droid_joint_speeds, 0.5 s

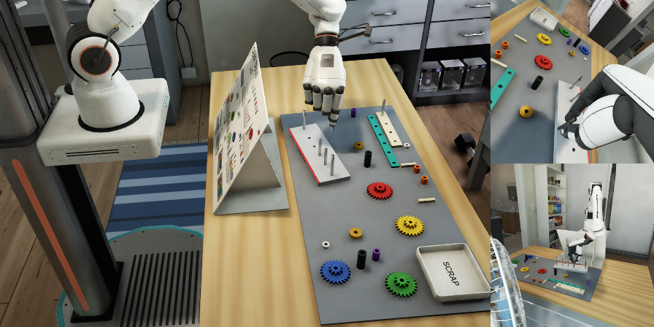R joints -19 47 84 -62 87 111, 648 53 100, 0 -5 -100, -16 -99 5, 0, tips 21 54 177, 23 79 178, 9 64 89, -15 61 79, -31 59 72. Torso joints 586. Base. Camera 427 -1044 842, -2 78 -63, 100 -3 -7

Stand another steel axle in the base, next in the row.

[0.05, -0.06, 0.20, 0.14, 0.02, 0.28, 1.00, 0.000, 0.000, 0.000, 0.000, 0.000, 0.000, 0.000, 0.000, 0.000, 0.000, 0.000, 0.000, 0.000, 0.000, 0.000, 0.000, 0.000, 0.000, 0.000]
